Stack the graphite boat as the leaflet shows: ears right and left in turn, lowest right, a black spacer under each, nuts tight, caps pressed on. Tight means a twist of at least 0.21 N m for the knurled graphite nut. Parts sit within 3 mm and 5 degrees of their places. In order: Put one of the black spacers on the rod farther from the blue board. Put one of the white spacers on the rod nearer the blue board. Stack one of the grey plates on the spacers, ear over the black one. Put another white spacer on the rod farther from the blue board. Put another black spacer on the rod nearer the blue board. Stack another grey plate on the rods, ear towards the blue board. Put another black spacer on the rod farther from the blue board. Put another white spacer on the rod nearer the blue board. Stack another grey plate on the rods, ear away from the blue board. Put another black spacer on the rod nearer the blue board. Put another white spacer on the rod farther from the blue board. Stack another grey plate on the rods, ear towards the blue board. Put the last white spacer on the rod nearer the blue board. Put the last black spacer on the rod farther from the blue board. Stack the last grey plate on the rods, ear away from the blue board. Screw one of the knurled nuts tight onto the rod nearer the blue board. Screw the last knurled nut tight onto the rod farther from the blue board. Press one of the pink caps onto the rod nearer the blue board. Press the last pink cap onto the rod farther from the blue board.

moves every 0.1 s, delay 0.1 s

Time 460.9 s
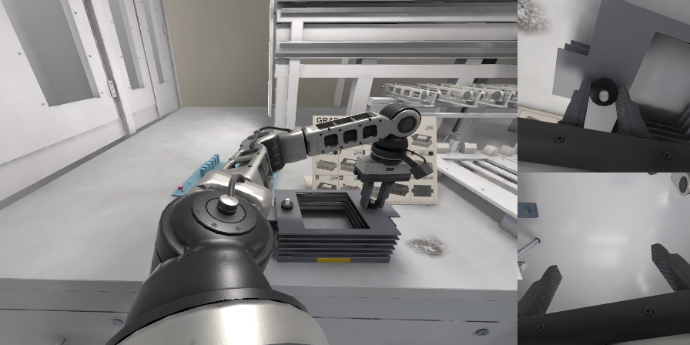C528 R561558098500600500477500597110e588526161 L571579357500600500400500506031e501541353 E577528

L499500499500560500500
L499500500500560500500
L499500500500559500500
L499500500500559500500
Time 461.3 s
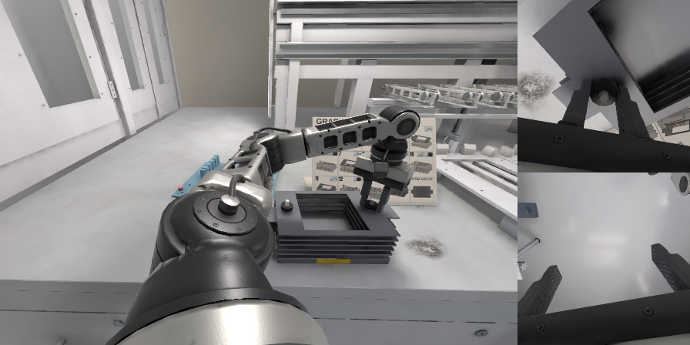C528 R561559098500600500477500597110e588526161 L571580357500600500442500582031e501542353 E577528

L499500500500560501500
L499500500500560501500e498495501
L498500500500559500500
L498500501500559500500
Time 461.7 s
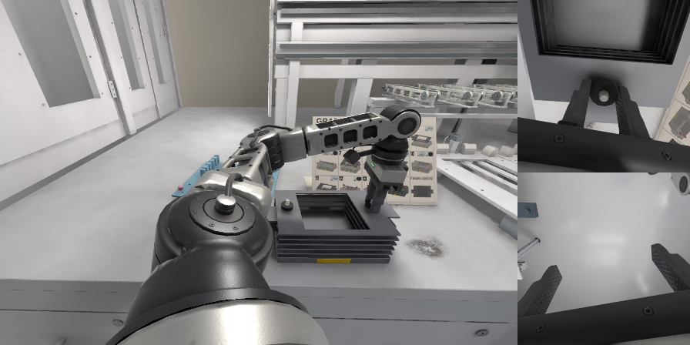C528 R561559098500600500477500597110e588526161 L572579357500600500527500596031e501540353 E577528

L499500501500560500500
L499500501500560500500
L499500501500559500500
L499500501501559500500
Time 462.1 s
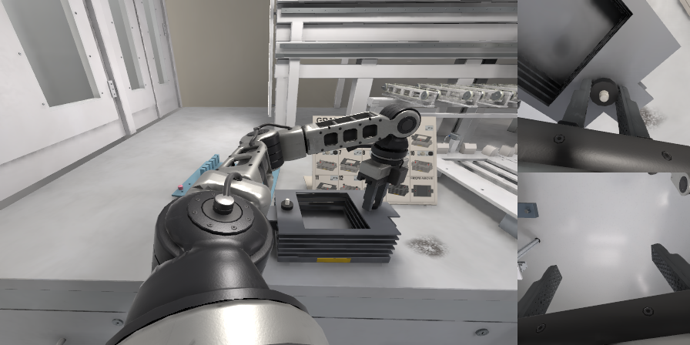C528 R561558098500600500477500597110e588526161 L571579357500600499592500540031e501540354 E577528

L499500501501560500500
L499500502500560500500
L500500502500559500500e499497500
L500500502501557500500
